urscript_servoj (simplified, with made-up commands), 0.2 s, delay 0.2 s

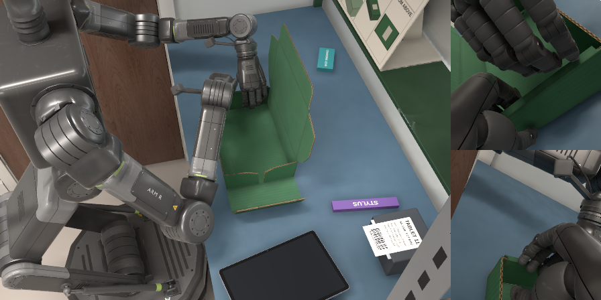R joints 31 18 -46 113 46 -69 -3, 378 59 81, 1 23 -97, 45 87 21, 26, tips 15 27 124, 21 69 125, 4 66 125, -13 67 121, -27 69 109. L joints 46 20 -41 77 75 -87 -65, 476 76 24, 0 1 -100, 17 99 1, 8, tips 15 -38 123, 21 -60 125, 4 -62 125, -12 -61 121, -28 -62 109. Torso joints 307. Base. Camera 127 -851 1036, 18 60 -78, 94 -33 -4
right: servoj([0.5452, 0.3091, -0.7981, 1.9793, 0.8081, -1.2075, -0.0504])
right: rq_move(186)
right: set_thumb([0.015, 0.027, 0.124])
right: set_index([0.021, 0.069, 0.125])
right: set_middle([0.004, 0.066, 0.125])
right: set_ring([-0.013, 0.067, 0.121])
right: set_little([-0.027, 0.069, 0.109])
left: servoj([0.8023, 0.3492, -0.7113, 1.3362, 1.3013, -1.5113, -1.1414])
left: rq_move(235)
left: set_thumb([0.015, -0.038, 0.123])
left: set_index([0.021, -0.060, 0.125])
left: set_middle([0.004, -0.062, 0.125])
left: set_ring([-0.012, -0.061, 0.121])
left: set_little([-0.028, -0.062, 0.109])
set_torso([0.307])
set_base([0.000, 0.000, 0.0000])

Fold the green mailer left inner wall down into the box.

right: servoj([0.5308, 0.3146, -0.8131, 1.9514, 0.7970, -1.2037, -0.0645])
right: rq_move(192)
right: set_index([0.021, 0.064, 0.125])
right: set_middle([0.004, 0.067, 0.125])
left: servoj([0.8041, 0.3488, -0.7109, 1.3359, 1.3029, -1.5135, -1.1410])
left: rq_move(255)
left: set_thumb([0.016, -0.042, 0.122])
left: set_index([0.021, -0.057, 0.124])
set_torso([0.306])
